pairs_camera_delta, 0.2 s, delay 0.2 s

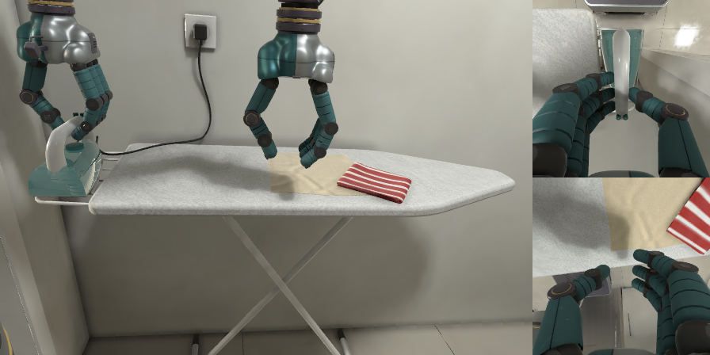R 49 -64 747, -4 90 43, 100 5 0, 48, tips 0 -39 231, 37 37 235, 0 37 235, -37 37 235. L -455 -125 803, -7 90 42, -99 -2 -13, 23, tips 0 28 231, 37 -24 234, 0 -23 234, -37 -23 234. Camera 1262, 7 -90 -43

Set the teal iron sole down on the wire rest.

R: position x=+0 y=+0 z=+0 grip=+1 thumb thumb_x=+0 thumb_y=-1 thumb_z=+0 index index_x=+0 index_y=+1 index_z=+0 middle middle_x=+0 middle_y=+1 middle_z=+0 ring ring_x=+0 ring_y=+1 ring_z=+0 | L: position x=+0 y=+2 z=+1 rotation rx=-0.2 ry=+0.1 rz=+0.1 grip=+4 thumb thumb_x=+0 thumb_y=+2 thumb_z=+0 index index_x=+0 index_y=-2 index_z=+0 middle middle_x=+0 middle_y=-2 middle_z=+0 ring ring_x=+0 ring_y=-1 ring_z=+0
